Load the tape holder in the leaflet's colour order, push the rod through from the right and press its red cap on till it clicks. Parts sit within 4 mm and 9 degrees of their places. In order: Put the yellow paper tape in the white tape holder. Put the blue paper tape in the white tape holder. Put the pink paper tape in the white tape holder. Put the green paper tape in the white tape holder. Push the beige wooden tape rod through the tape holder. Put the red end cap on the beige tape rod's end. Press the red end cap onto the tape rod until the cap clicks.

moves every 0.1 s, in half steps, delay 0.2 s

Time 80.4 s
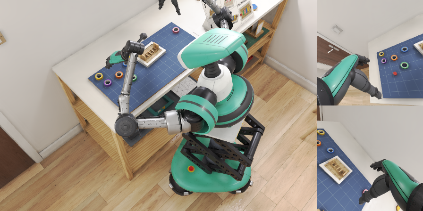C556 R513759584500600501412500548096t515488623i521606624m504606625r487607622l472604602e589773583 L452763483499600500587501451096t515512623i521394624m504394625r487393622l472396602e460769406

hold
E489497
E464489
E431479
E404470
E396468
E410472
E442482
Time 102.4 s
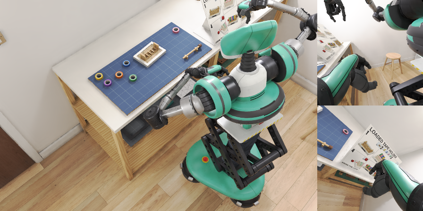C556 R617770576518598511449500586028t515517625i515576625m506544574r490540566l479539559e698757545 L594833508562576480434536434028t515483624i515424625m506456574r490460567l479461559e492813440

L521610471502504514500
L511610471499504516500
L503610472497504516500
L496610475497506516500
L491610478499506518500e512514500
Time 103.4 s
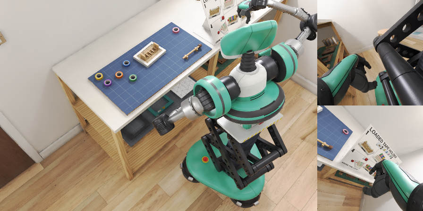C556 R617770576518598511449500586028t515517625i515576625m506544574r490540566l479539559e698757545 L593887495537589473422514439028t515483624i515424625m506456574r490460567l479461559e502823437

L470608487495496515500
L471602489496494513500
L473592493498494512500
L479570494499494508500
L484546499499494506500e509506508
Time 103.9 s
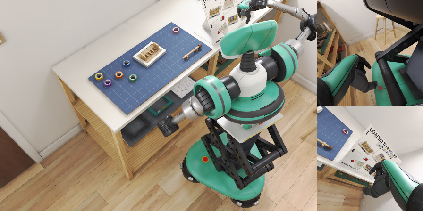C556 R617770576518598511449500586028t515517625i515576625m506544574r490540566l479539559e698757545 L585917492526592471422502437028t515483624i515424625m506456574r490460567l479461559e508829437

L490522500
hold
hold
hold
hold
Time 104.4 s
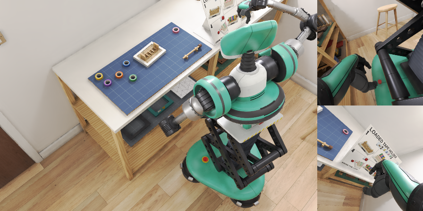C556 R617770576518598511449500586028t515517625i515576625m506544574r490540566l479539559e698757545 L583921492525592471424500435028t515483624i515424625m506456574r490460567l479461559e509830438

R500500500 L500500500
R500510502e497518508 L500508498e504516490
R499528504e489544516 L503524496e507538481
R497548506498500500500e486570526 L505542493498500498500e507558481
R497558506e485578528 L503554496e507566485
R497560504e486580526 L500560498498500500500e506566489
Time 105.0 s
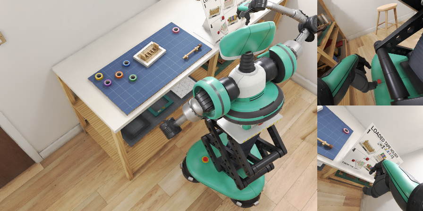C556 R617776577518598511449500586028t515517625i515576625m506544574r490540566l479539559e697765548 L584926491525592471424500435028t515483624i515424625m506456574r490460567l479461559e510836436

R500550500500500498500e486572524 L500550500e501562492
R502542498e484566524 L500544500e497556493
R500538498e484562524 L498540500e493554493
R500540498e484566526 L500540502e493556493
R500538498500500500500e479570529 L498540502e493556491
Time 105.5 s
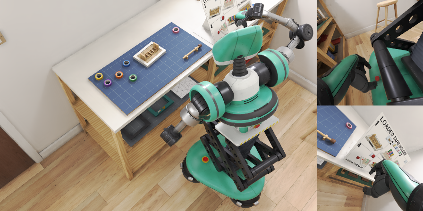C556 R617789577519598510449501586028t515517625i515576625m506544574r490540566l479539559e694784554 L584939490526592470424500435028t515483624i515424625m506456574r490460567l479461559e511852433

R503532496e477566531 L497534504502500500500e493554491
R503516494502500500500e479546527 L497520506e492544489
R503500494 L497504506
L497498504502500502500
hold
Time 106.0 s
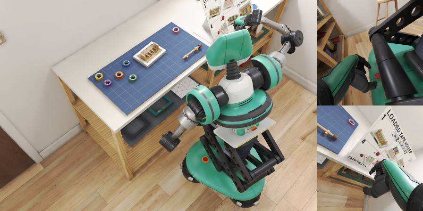C556 R617796577518598512449499586028t515517625i515576625m506544574r490540566l479539559e689797560 L583946491526592471424500435028t515483624i515424625m506456574r490460567l479461559e509864431

hold
hold
hold
Lt498511500i505487500
L500500498t496519501i505488501
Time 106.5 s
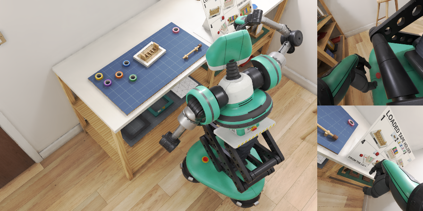C556 R617795576519598511449500586028t515517625i515576625m506544574r490540566l479539559e689797560 L583945492525593471424500435028t515483624i515424625m506456574r490460567l479461559e509863431

Lt495525499i505481499
R500500500 Lt496527494i504481497
Lt497526490i503481496
Li502482494
Li501482492
